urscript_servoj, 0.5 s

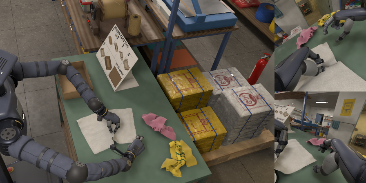R joints 88 46 -126 69 45 29 74, 683 -229 897, 24 62 -75, 81 29 50, 50, tips 15 15 124, 24 79 125, 6 80 125, -10 40 66, -21 39 60. L joints 81 9 -96 81 49 -56 80, 595 -113 890, -4 -24 -97, -98 18 -1, 0, tips 16 -37 126, 24 -51 126, 9 -50 126, -10 -43 56, -22 -42 51. Torso joints 678. Base. Camera 224 -1038 2270, 33 62 -72, 93 -36 11
servoj([1.5371, 0.8103, -2.1965, 1.2023, 0.7850, 0.5068, 1.2916]) # right
rq_move(123) # right
set_thumb([0.015, 0.015, 0.124]) # right
set_index([0.024, 0.079, 0.125]) # right
set_middle([0.006, 0.080, 0.125]) # right
set_ring([-0.010, 0.040, 0.066]) # right
set_little([-0.021, 0.039, 0.060]) # right
servoj([1.4154, 0.1495, -1.6796, 1.4115, 0.8581, -0.9770, 1.4041]) # left
rq_move(255) # left
set_thumb([0.016, -0.037, 0.126]) # left
set_index([0.024, -0.051, 0.126]) # left
set_middle([0.009, -0.050, 0.126]) # left
set_ring([-0.010, -0.043, 0.056]) # left
set_little([-0.022, -0.042, 0.051]) # left
set_torso([0.678])
set_base([0.000, 0.000, 0.0000])

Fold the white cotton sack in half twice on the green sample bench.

set_thumb([0.015, 0.014, 0.124]) # right
set_index([0.024, 0.080, 0.125]) # right
set_little([-0.021, 0.039, 0.059]) # right
servoj([1.4151, 0.1501, -1.6791, 1.4114, 0.8590, -0.9762, 1.4039]) # left
rq_move(170) # left
set_thumb([0.015, -0.021, 0.125]) # left
set_index([0.024, -0.072, 0.126]) # left
set_middle([0.007, -0.072, 0.126]) # left
set_ring([-0.010, -0.041, 0.065]) # left
set_little([-0.021, -0.040, 0.058]) # left
set_base([0.000, 0.000, -0.0004])
